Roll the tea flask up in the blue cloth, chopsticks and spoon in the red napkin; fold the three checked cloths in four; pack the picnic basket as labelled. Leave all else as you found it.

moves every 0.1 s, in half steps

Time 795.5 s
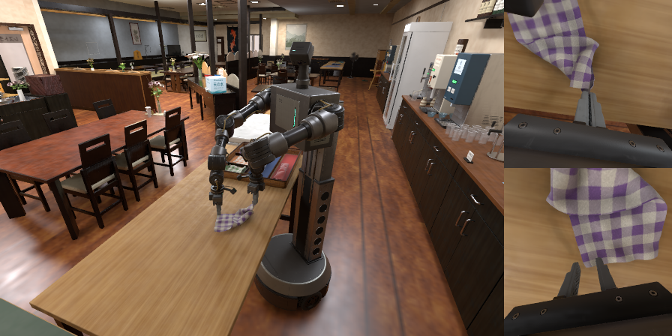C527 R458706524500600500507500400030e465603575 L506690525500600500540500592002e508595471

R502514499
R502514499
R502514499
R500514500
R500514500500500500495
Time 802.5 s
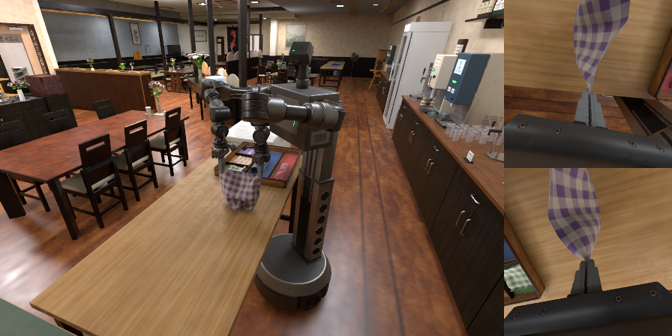C527 R461653552500600500463500407002e444560605 L512652531500600500546500589002e504553479

R504468531500508500500e497464528 L508470509500502500500e504472509
R507470532500508500500e502456528 L508472509e505472511
R506468534500508500500e502456528 L507470510500502500500e505470511
R506468534502508499500 L508470512e506470508
R505468533502510499500 L508470512500504500500
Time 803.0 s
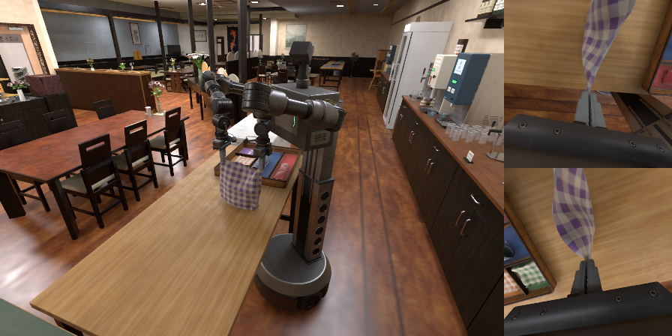C527 R462645560500600500456500410002e443550612 L514644534500600500547500588002e505545481

R506470530500510500500 L510472510
R504472524500508500500 L506476508
R502480518 L504484507
R501490509 L502492503
hold
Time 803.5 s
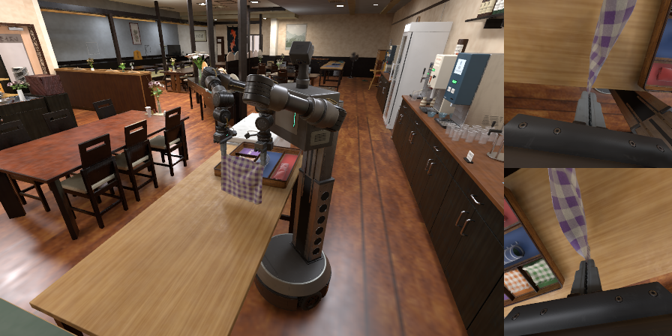C527 R463639566500600500452500412002e443546618 L515639536500600500549500587002e506540483

L500500500
hold
hold
hold
hold
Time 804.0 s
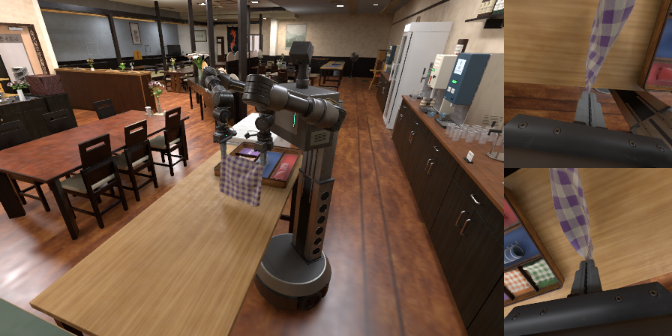C527 R463639565500600500452500412002e443546618 L515639536500600500549500587002e506540483

R500500500500502500500
hold
hold
hold
hold
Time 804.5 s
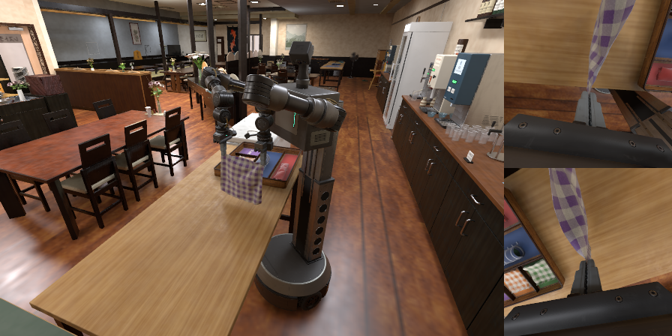C527 R463639565500600500451500413002e443546618 L515639536500600500549500587002e506540483

hold
hold
hold
hold
hold
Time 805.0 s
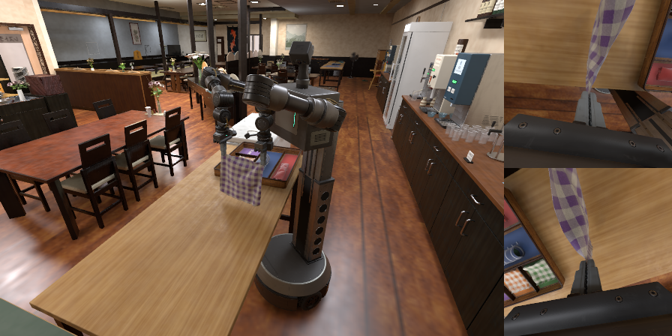C527 R463639565500600500451500413002e443546618 L515639536500600500549500587002e506540483

hold
R500502500 L502502499
R500504500 L502506499
R500510500 L502510499
R500514500 L502512499
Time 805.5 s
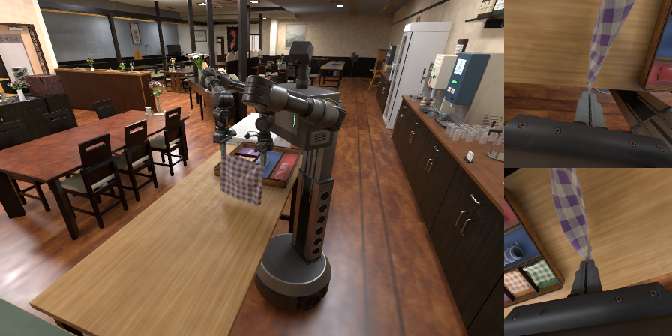C527 R463640565500600500451500413002e443547618 L516640536500600500549500587002e505541483

R498518501 L502516499
R497522499 L501522497
R494524492 L496526491
R492524484 L490526482
R490522475 L486522476
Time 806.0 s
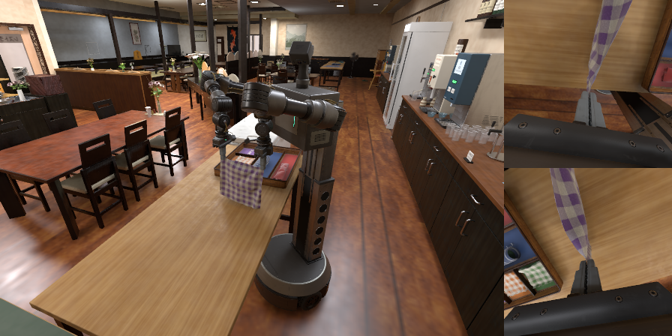C527 R461646564500600500451500413002e442551616 L515645534500600500549500587002e504547481

R488520467 L483518471
R485516467 L481518469
R481516469 L480518467
R479518469 L479520466
R476520465 L478520464
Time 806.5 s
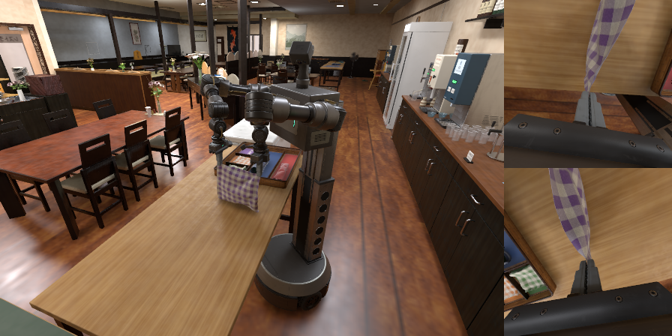C527 R458650557500600501451500413002e443556609 L510650527500600500549500587002e507553472

R477522462 L479522461
R477524460 L478524457
R478524457 L478526457
R477526455 L476526458
R475528456 L475528456
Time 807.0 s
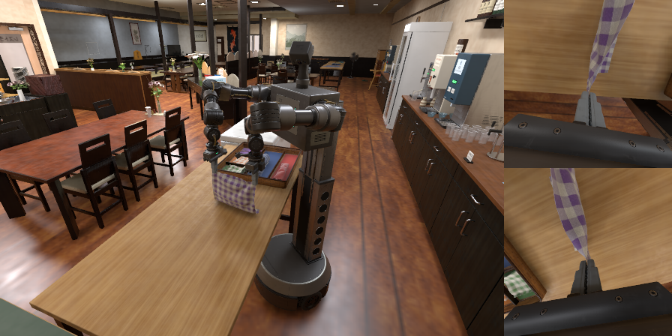C527 R452656546500600501451501413002e445561600 L505656516500600500549500587002e512559462

R474534455e517522454 L472532456
R473538453 L471536454
R471542450 L471540454e516524477
R471544450498500501500 L472542451
R471544454 L472544451
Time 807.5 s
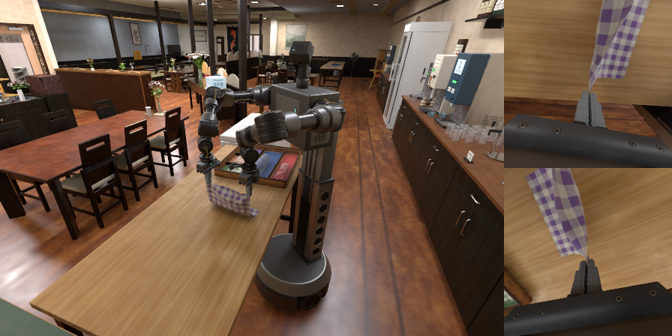C527 R445666534500600501451501413002e451569587 L498665504500600500549500587002e517566455

R473544460 L476546458
R479544466 L482546466
R486548473 L486546476
R491548480 L490546482
R500540493 L496540493
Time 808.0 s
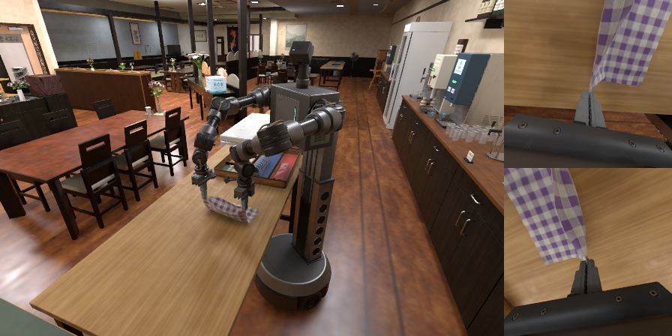C527 R440679524500600500451500413002e459581576 L492679495500600500549500587002e520575452

R506530508 L504530507
R514518524 L514516524
R519508535 L521506534
R519502535 L520500533e485500517
R516500528 L515500526
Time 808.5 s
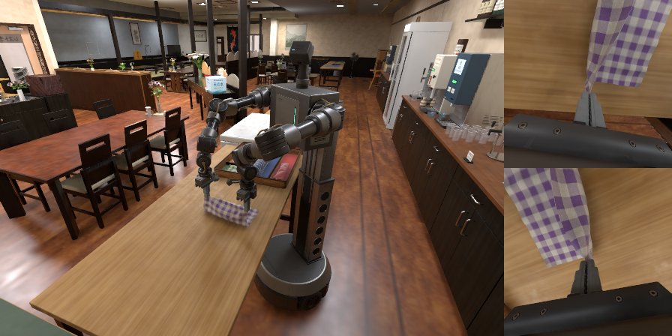C527 R443683530500600500451499413002e455582582 L496683500500600500549500587002e518579454

L509500513
R502498503
hold
hold
R501500502
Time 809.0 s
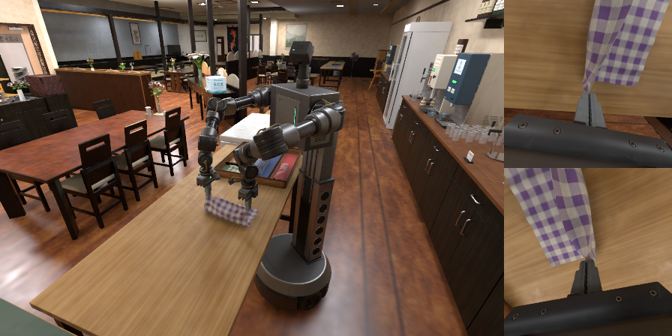C527 R444683531500600500451500413002e453582584 L497683501500600500549500587002e517579455

hold
R501502504 L502500506
R501504509500498500500 L505504514
R503508519500496500500 L507506524500498500500
R504510531500494500500 L512510535500494500500
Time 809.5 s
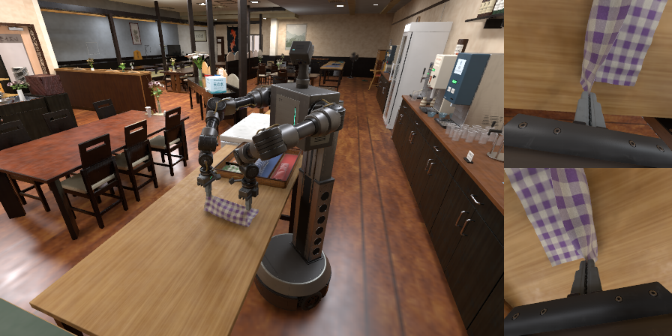C527 R444684533500600500452500412002e452582585 L498684504500600500548500588002e516580457

R506510537500494500500 L514510546500494500500
R504510538500494500500 L514510549500494500500
R506512534 L513512547500496500500
R507518532502496499500 L515518540500496500500
R509522530 L516522535
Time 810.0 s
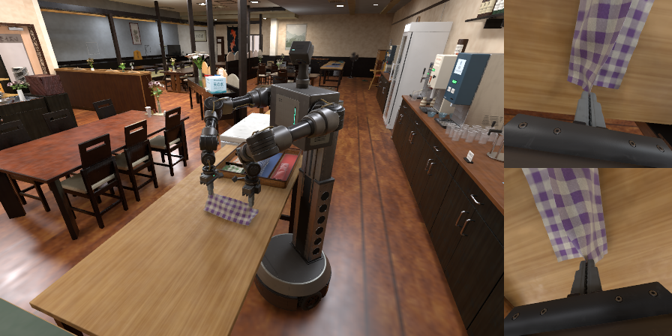C527 R445687543500600500456500410002e448583593 L501687515500600500544500590002e510585464

R513526530e492508520 L513526530500498500500
R513528530 L514528527
R513526530 L514530527
R512526528 L512530525
R512528525 L513528523e492522524
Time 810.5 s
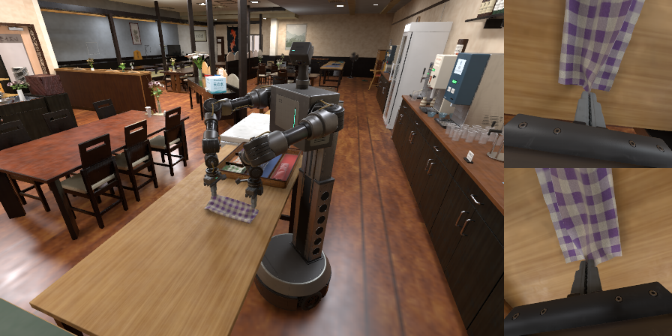C527 R449694550500600500457500410002e446586598 L504695523500600500543500590002e508593470

R509528520 L511526519
R508526516 L508524516
R506526513e498528518 L508524516
R506524513e499532520 L507524514
R506526513 L507524514
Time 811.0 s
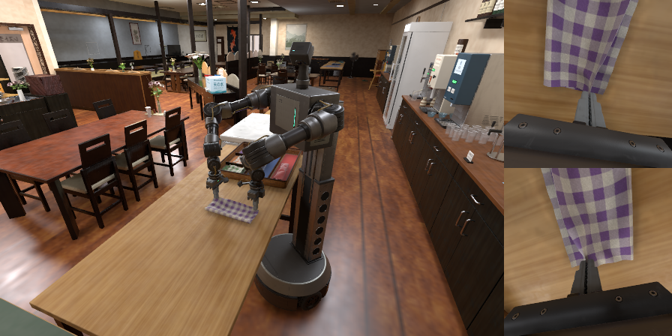C527 R450701554500600501457501410002e446593601 L507701527500600500543500590002e507599475

R505524511498500501500 L506522513
R506524508 L506522508
R504518507 L505520504
R503514505 L504516502
R502512503 L502512503
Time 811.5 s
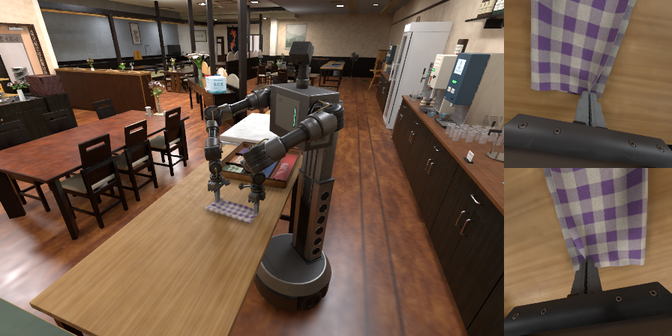C527 R452707557500600500457500410002e446597603 L508706529500600500543500590002e507604477

L501508504
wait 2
R500500500
hold
R501500502500500500515 L500498500500500500506
R501500502500500500506 L501500502
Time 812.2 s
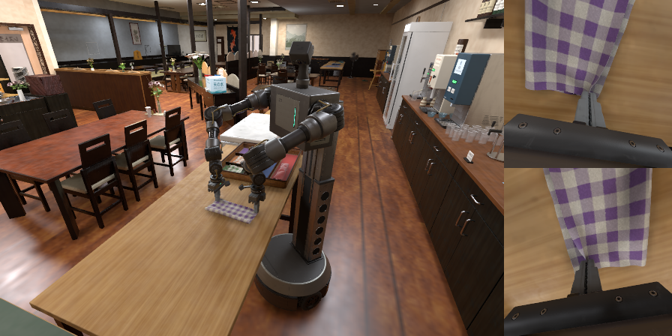C527 R452708557500600500457500410002e446598603 L508708529500600500543500590002e507605478

R502500503500500500510 L501500504500500500507
R503502505 L502500506
R502502506500500500513 L502500506500500500506
R502502506 L503502505
R502500506 L503502505
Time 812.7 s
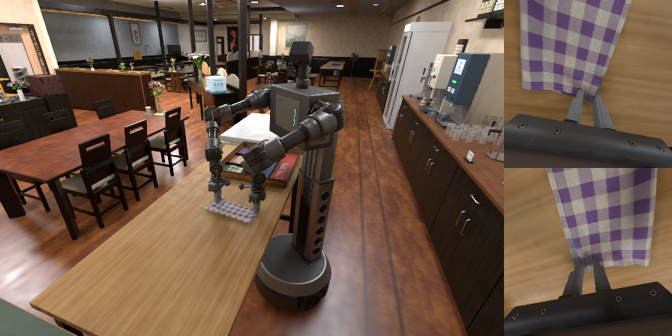C527 R452708558500600500457500410019e446598604 L508708531500600500543500590018e507605479

R506500508 L504502507
R507500510 L507502510500500500503
R508500512 L507502514
R508500516500500500503 L510500518
R510502518 L509500520
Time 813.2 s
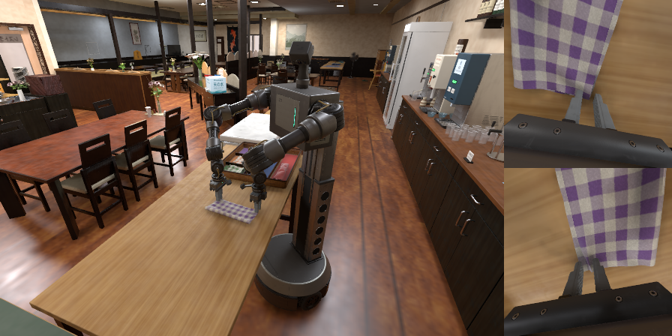C527 R453708560500600500457500410019e445598606 L509708533500600500543500590021e506607481

R510500518500500500508 L509500520500500500505
R510496515 L508494516
R505488511500500500504 L507486510500500500505
R502480506 L504478507
R501474502 L502474503
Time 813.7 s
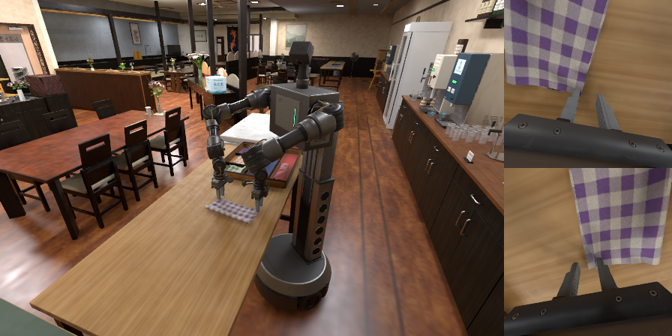C527 R455706564500600500457500410031e444597610 L511706537500600500543500590031e505606484

R501476502 L501476502e489478505
R501480502 L501482502
hold
hold
hold
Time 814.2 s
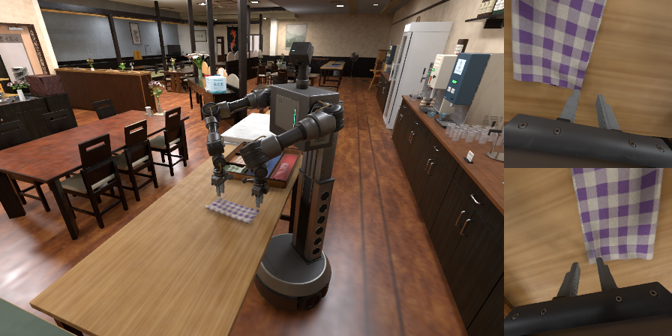C527 R455702564500600500457499410031e443594611 L512702538500600500543500590031e503603485

R506496498500506500500 L497496495500508500500
R514492495499514498500 L493492490501516502500
R522488493499522498500 L490490485501524502500
R528484491499528498500 L489488481501532502500
R531482489498532497500 L488486479504536502500
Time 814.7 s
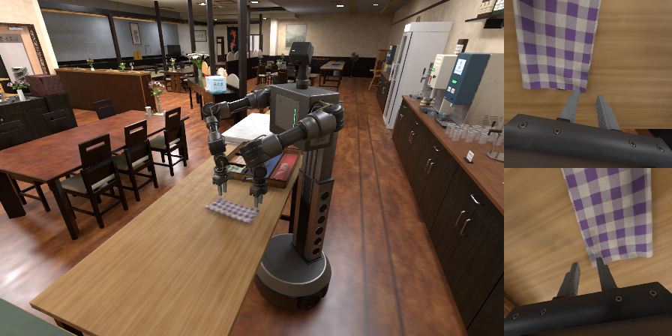C527 R459700563501600499445499417031e443594611 L510700535499600501557500582031e504600481

R531484489498532497500e501498497 L489484476504536502500
R532484490498532497500e501498494 L489486476502536503500
R532482490499532498500 L489486476501536502500
R534482489498532497500 L487486477501536502500
R534482489498532497500 L485484478504536502500e509472474
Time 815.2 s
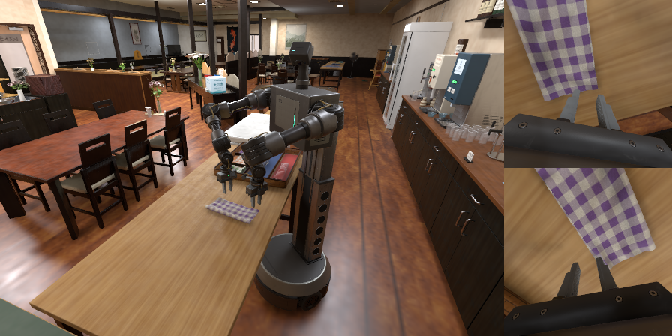C527 R468695560502600496423499436031e443594610 L507696529498600503580500559031e506595474

R534482489498532497500 L487486477504536502500
R534484489497532499500 L489486476504536502500
R534488486497532499500 L490490478501534502500
R537492480499534498500 L487492477501534502500
R540498473499534498500 L488498479503534501500
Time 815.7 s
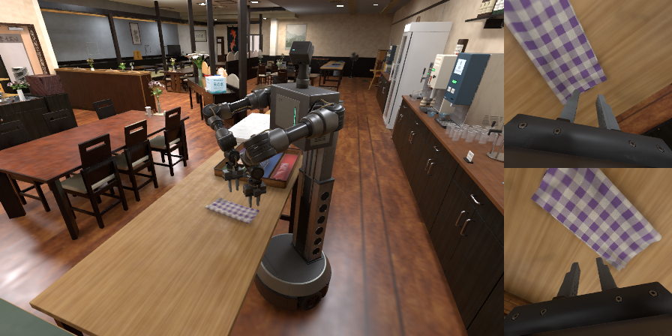C527 R476692558502600494409499459031e444596607 L504693523498600506594500534031e509589468

R545504467497534499500 L488502479503532501500
R547506466498536501500 L490504478503532501500
R545506467500536500500 L491502480503532501500
R542506466499536498500 L489502481502532499500
R544506465497536499500e528516452 L488502479502532499500e513506484
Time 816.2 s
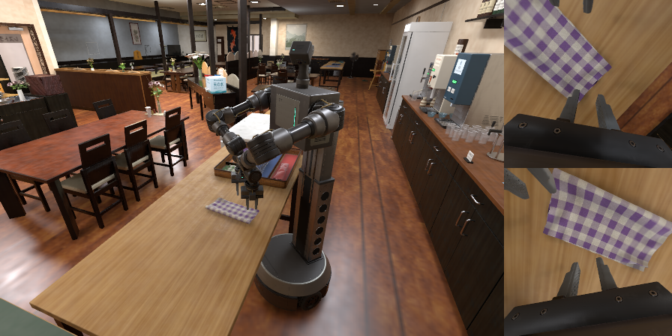C527 R488693549501600492400500493031e450602596 L501694517500600509600500502031e511587463

R544506465498534501500 L489504481502532499500e513508484
R544504465498534501500 L490504478503532501500
R545504462498536501500e534506448 L488502479503532501500
R541506465498536501504e535494445 L488502479501532502500
R542506466499536498500e537498448 L489502481501532502500e508502490
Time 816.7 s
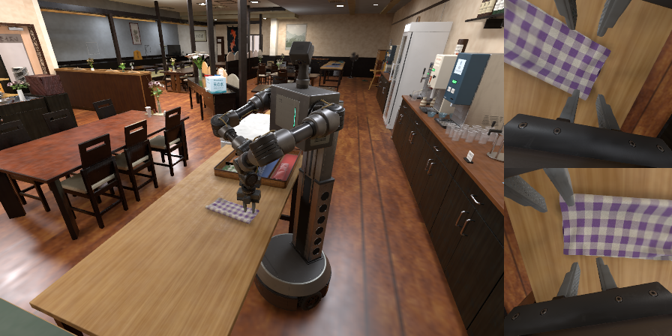C527 R499695539497600491403499525031e459604583 L498695512503599511596500473031e514587460

R544504468499534498500 L489502481502532499500e513512487
R537504472498528501497 L492502484502526499500
R527502479498520501500 L492500488503518501500
R515500490500512500500 L497500495500510500500
L499500498
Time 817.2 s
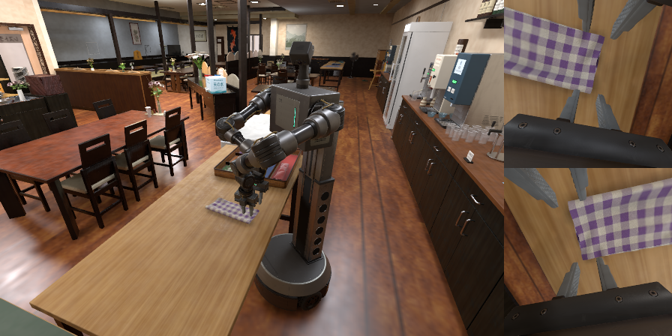C527 R508695533495599491411500546032e467606575 L496695508506599511589500454031e515588458

hold
hold
hold
hold
hold
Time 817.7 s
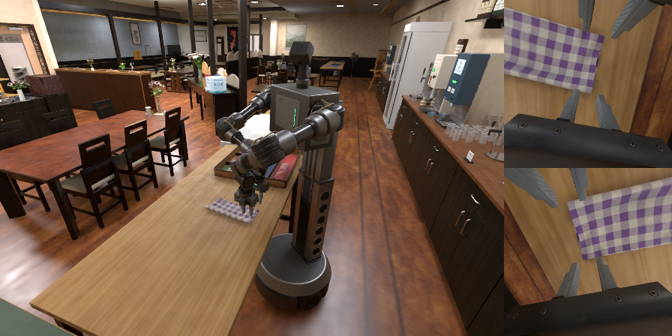C527 R508695533495599491411500546032e467606575 L496695508506599511589500454031e515588458

hold
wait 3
R498500501
hold
hold
hold
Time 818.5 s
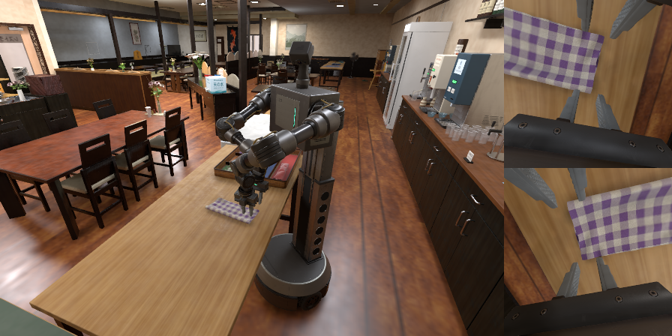C527 R507695534495599491411500546032e467606575 L496695508506599511589500454031e515588458

R501516497503500501504 L499514503501500502505
R499532496506500501500 L499530503504500502503
R501542494507500500500 L499536503505500504500
R499540496507500500500 L498534501
R499530496504500499500 L501526502504500502500
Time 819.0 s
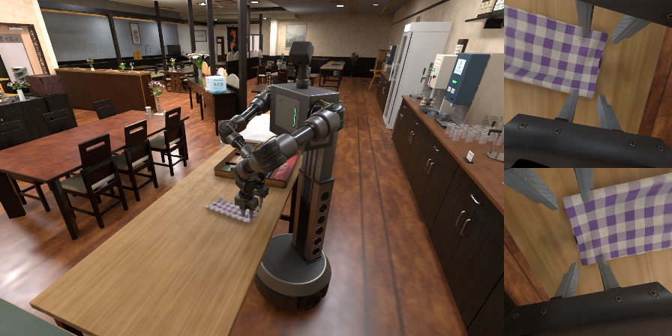C527 R507703532495600496411497546036e470610574 L496702509504599513589503454034e517594458

R500520500 L501520502
R500514500 L500516500
R500512500500500500503 L499516503
R500512500 L500514500
R500512500 L500514500
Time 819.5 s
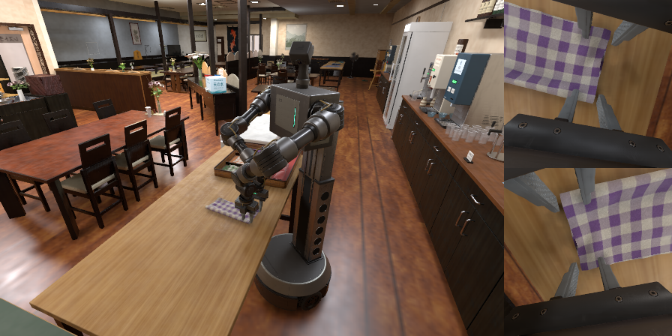C527 R507707532495600497411497546039e472613574 L496706509503599514589504454034e517597459

R500512500500500500495 L500514500
R500512500 L498514501
R500512500 L498514501e506520501
R498512501500500500490 L498512501498500501497e509524499
R498508501 L500508500
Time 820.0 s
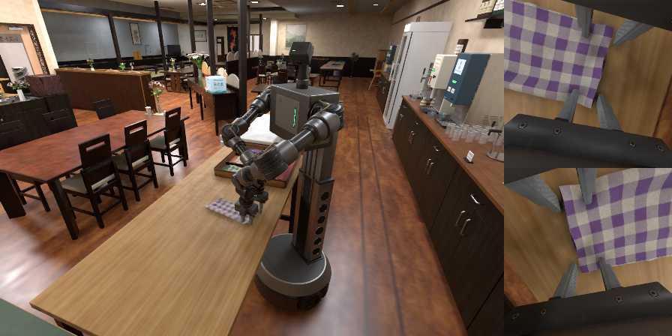C527 R507710532495600497411497546039e473614574 L495710509503599514589504454034e518601459

L500506500500500500494
R497508502500500500500 L497506502
R497508502500500500494 L497506502501500502496
R495508503 L495506503
R497508502500500500497 L497506502503500501497
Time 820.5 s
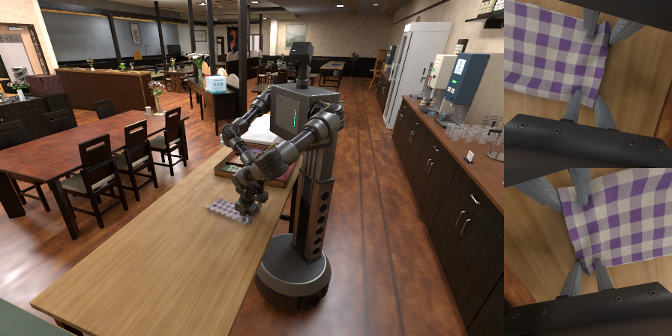C527 R507710532494600497411496545024e473614574 L495710509502599514589504454024e519602459

R497508502
R497508502500500500497 L494506502501500502497
R495508503
R495508503501500502495 L494506502501498502496
R493508504 L492506503
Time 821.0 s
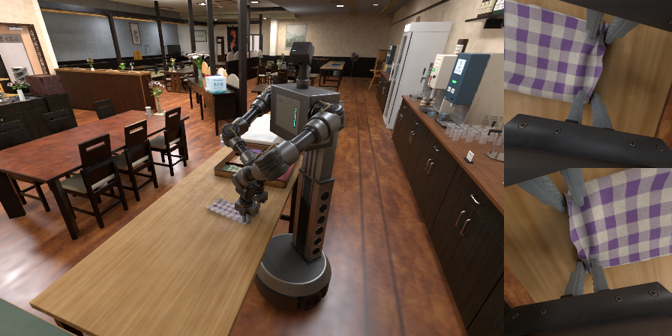C527 R506710533493600498411495545015e473614573 L495710510502599514589505454015e519602459

R493508504500500500496 L492506503501500502496
L491506504
R493508504500500500496 L492506503501500502497
R492508506 L492506503
R491508504500500500497 L494506502500500500497
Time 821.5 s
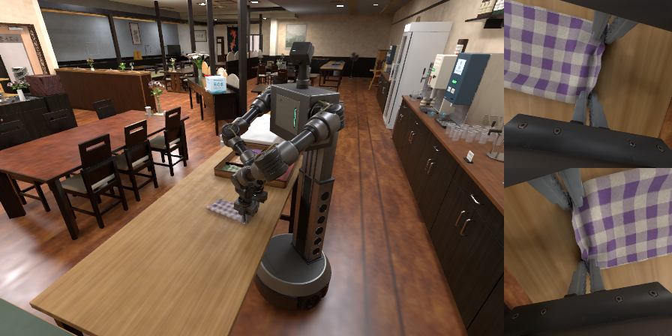C527 R505710533493600498411494545008e472614574 L493710511501599515589506454007e519602459

R491508504 L494506502
R491508504 L496506501
R492508503501500502500 L496506501
hold
R497508502501500502490 L496506501502500499490
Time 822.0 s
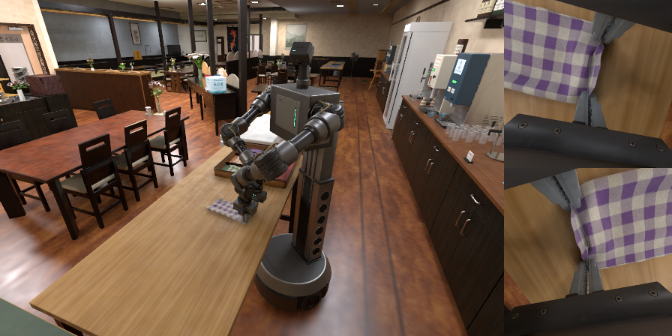C527 R504710534492600498411494545005e472614574 L493710511501599515589506454003e518602460

Re502498499
hold
hold
hold
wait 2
R497506502499502498500 L499504498
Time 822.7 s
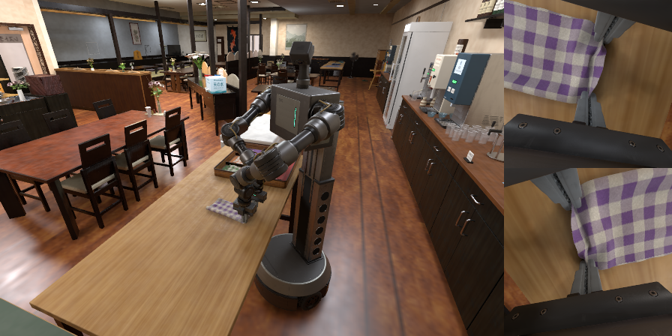C527 R504710534492600498411493545002e472613574 L493710511501599515589506454002e518602460

R497504502498500497500 L499502498499500498500
R497500502497500495500 L497498499497500495500
R497496502496500493500 L497494499496500493500
R499490503496500493500 L498488501496500493500
R499486503497500495500 L498484501497500495500
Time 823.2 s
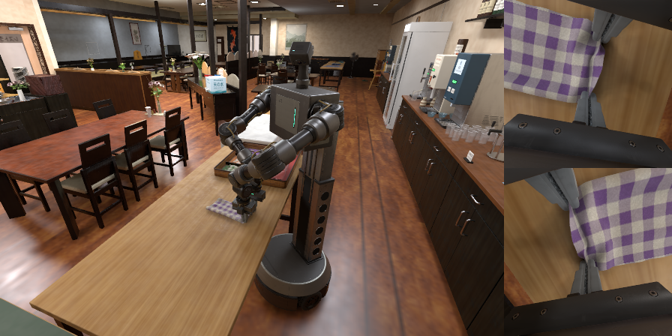C527 R504709534495600495411498546002e469613577 L492709511505599514589502454002e516601462

R499482503 L498480501
R497480502 L497478499
R497478502 L496478501
R497478502500500500500 L494480502
R497482502 L494484502
